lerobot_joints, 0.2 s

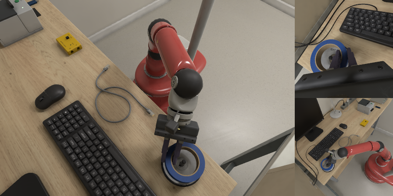R joints -38 28 25 51 -30 62 25, 523 505 907, 58 41 -71, 57 -82 0, 21. Torso joints 194. Camera 652 537 1455, -34 -35 -87, -74 67 2
{"j1.pos": -37.9, "j2.pos": 27.6, "j3.pos": 25.2, "j4.pos": 50.7, "j5.pos": -29.7, "j6.pos": 62.0, "j7.pos": 25.1, "grip.pos": 19, "t1.pos": 193.6}

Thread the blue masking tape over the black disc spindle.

{"j1.pos": -37.5, "j2.pos": 27.1, "j3.pos": 25.1, "j4.pos": 52.4, "j5.pos": -29.5, "j6.pos": 60.8, "j7.pos": 25.5, "grip.pos": 15, "t1.pos": 193.6}
